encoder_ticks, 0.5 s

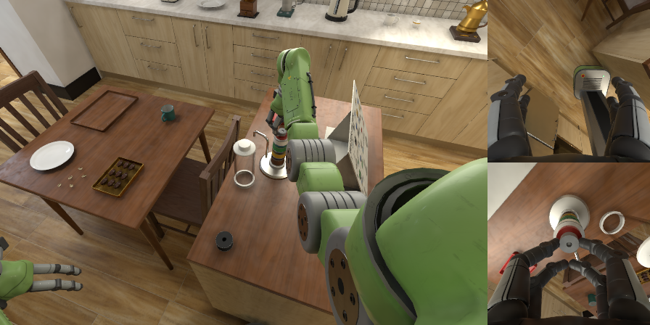R joints 27 47 17 45 132 135 6, 627 -465 204, 7 1 -100, -14 99 0, 25, tips 19 -19 146, 18 21 146, -18 7 143, -18 -8 142. L joints 18 -36 94 59 70 -159 142, 417 307 201, 0 0 -100, 0 -100 0, 126, tips 18 74 147, 18 -74 147, -18 -74 147, -18 74 147. Torso joints 836. Base. Head -28 50. Camera 104 -37 798, 57 -30 -77, -47 -88 0
2356,2587,2247,2558,3550,3582,2111,25,19,-19,146,18,21,146,-18,7,143,-18,-8,142,2256,1635,3118,2722,2845,234,3661,126,18,74,147,18,-74,147,-18,-74,147,-18,74,147,836,0,0,2048,1729,2616

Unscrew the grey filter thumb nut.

2358,2548,2370,2442,3556,3605,1368,10,19,-10,143,18,8,142,-18,6,142,-18,-8,142,2255,1633,3119,2723,2845,234,3661,126,18,74,147,18,-74,147,-18,-74,147,-18,74,147,836,0,0,2048,1731,2616
